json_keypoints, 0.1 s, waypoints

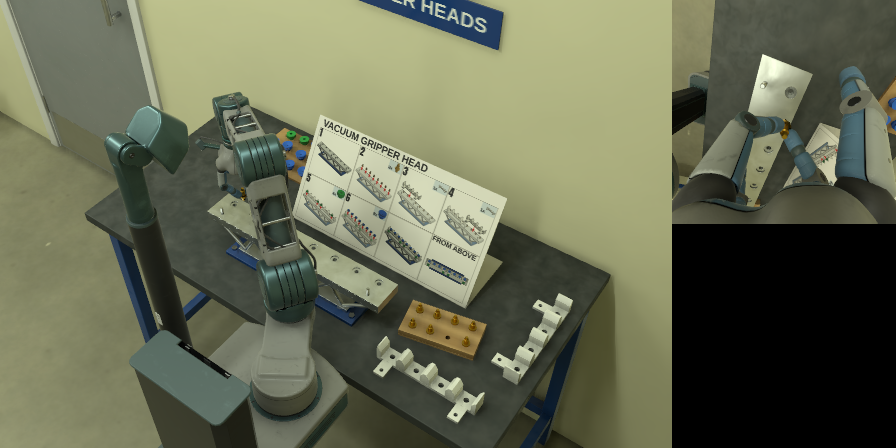R 425 442 178, -1 -1 -100, 91 -42 0, 6, tips 0 -13 157, 99 0 155, 0 12 158, -99 0 155. Base. Camera -600 -693 1579, 54 44 -71, 61 -80 -3
{"arm": {"points": [425.5, 443.2, 298.1, 413.1, 447.7, 178.1, 436.6, 436.8, 178.0], "thumb": [0.0, -12.8, 157.3], "index": [99.1, 0.0, 155.5], "middle": [0.0, 12.1, 157.7], "ring": [-99.1, 0.0, 155.5]}, "base": [0.0, 0.0, 0.000]}

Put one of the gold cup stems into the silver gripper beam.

{"arm": {"points": [424.9, 473.1, 297.8, 415.9, 477.0, 177.7, 434.1, 468.6, 177.8], "thumb": [0.0, -0.8, 150.5], "index": [99.4, 0.0, 155.3], "middle": [0.0, -6.8, 146.2], "ring": [-99.4, 0.0, 155.3]}, "base": [0.1, 0.0, 0.000]}
